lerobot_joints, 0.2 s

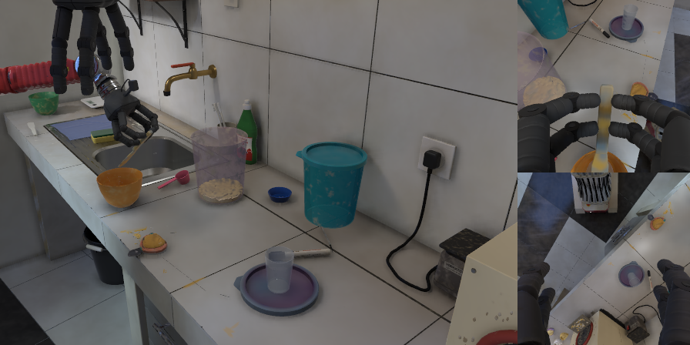R joints 120 -5 -73 58 107 -115 -19, 464 81 505, 0 0 -100, 0 100 0, 126, tips 18 -74 147, 18 74 147, -18 74 147, -18 -74 147. L joints 118 124 -108 120 -80 61 -119, 352 534 222, 63 -27 -73, -40 -92 0, 10, tips 18 15 130, 18 -11 130, -18 -13 130, -18 13 130. Torso joints 458. Camera 771 -553 654, -10 90 -42, 99 12 1
{"right_j1.pos": 119.8, "right_j2.pos": -4.7, "right_j3.pos": -73.3, "right_j4.pos": 58.0, "right_j5.pos": 107.4, "right_j6.pos": -115.4, "right_j7.pos": -19.4, "right_grip.pos": 100, "right_thumb_x.pos": 18.4, "right_thumb_y.pos": -73.8, "right_thumb_z.pos": 146.7, "right_index_x.pos": 18.4, "right_index_y.pos": 73.6, "right_index_z.pos": 146.7, "right_middle_x.pos": -18.4, "right_middle_y.pos": 73.6, "right_middle_z.pos": 146.7, "right_ring_x.pos": -18.4, "right_ring_y.pos": -73.6, "right_ring_z.pos": 146.7, "left_j1.pos": 118.0, "left_j2.pos": 123.5, "left_j3.pos": -107.9, "left_j4.pos": 119.8, "left_j5.pos": -80.4, "left_j6.pos": 60.8, "left_j7.pos": -119.4, "left_grip.pos": 8, "left_thumb_x.pos": 18.0, "left_thumb_y.pos": 15.0, "left_thumb_z.pos": 130.0, "left_index_x.pos": 18.4, "left_index_y.pos": -11.4, "left_index_z.pos": 130.2, "left_middle_x.pos": -18.4, "left_middle_y.pos": -13.2, "left_middle_z.pos": 130.2, "left_ring_x.pos": -18.4, "left_ring_y.pos": 13.4, "left_ring_z.pos": 130.0, "t1.pos": 458.1}

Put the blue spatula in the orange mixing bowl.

{"right_j1.pos": 119.8, "right_j2.pos": -4.6, "right_j3.pos": -73.4, "right_j4.pos": 58.0, "right_j5.pos": 107.4, "right_j6.pos": -115.3, "right_j7.pos": -19.4, "right_grip.pos": 100, "right_thumb_x.pos": 18.4, "right_thumb_y.pos": -73.8, "right_thumb_z.pos": 146.7, "right_index_x.pos": 18.4, "right_index_y.pos": 73.6, "right_index_z.pos": 146.7, "right_middle_x.pos": -18.4, "right_middle_y.pos": 73.6, "right_middle_z.pos": 146.7, "right_ring_x.pos": -18.4, "right_ring_y.pos": -73.6, "right_ring_z.pos": 146.7, "left_j1.pos": 118.2, "left_j2.pos": 126.4, "left_j3.pos": -108.3, "left_j4.pos": 119.4, "left_j5.pos": -79.0, "left_j6.pos": 60.8, "left_j7.pos": -123.1, "left_grip.pos": 0, "left_thumb_x.pos": 18.1, "left_thumb_y.pos": 12.7, "left_thumb_z.pos": 128.8, "left_index_x.pos": 18.4, "left_index_y.pos": -6.3, "left_index_z.pos": 127.7, "left_middle_x.pos": -18.4, "left_middle_y.pos": -7.2, "left_middle_z.pos": 127.7, "left_ring_x.pos": -18.4, "left_ring_y.pos": 6.7, "left_ring_z.pos": 126.5, "t1.pos": 458.4}
